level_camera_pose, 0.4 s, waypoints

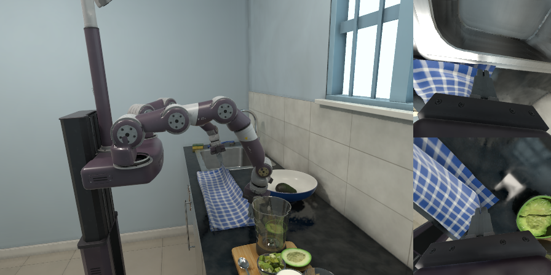R 154 562 943, -17 97 18, 83 24 -50, 2. L 64 563 1576, 21 96 -20, 97 -18 18, 2. Camera 1513, -1 24 97, 100 6 0
R539641486483597518583524450002 L516641644521596480597482518002

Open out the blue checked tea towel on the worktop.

R542642486483597518583524450000 L519642645521596480597483518000
